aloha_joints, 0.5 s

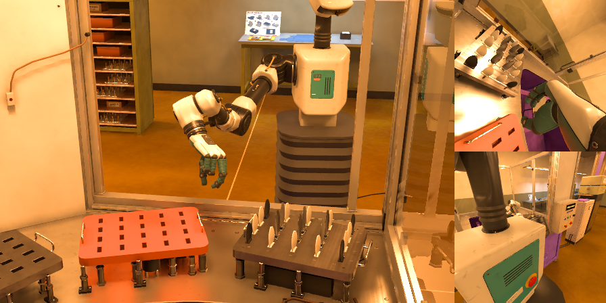R joints 61 25 59 46 -91 -64, 655 -383 249, 26 -10 -96, 58 81 7, 27, tips 15 26 124, 24 68 125, 6 67 125, -10 40 66, -22 40 60. Torso joints 460. Base. Camera 2091 -270 879, -94 -4 -35, -5 100 0
[1.068, 0.437, 1.031, 0.807, -1.583, -1.122, 0.28, 0.015, 0.026, 0.124, 0.024, 0.068, 0.125, 0.006, 0.067, 0.125, -0.010, 0.040, 0.066, -0.022, 0.040, 0.060, 0.460, 0.000, 0.000, 0.000]

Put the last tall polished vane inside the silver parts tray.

done
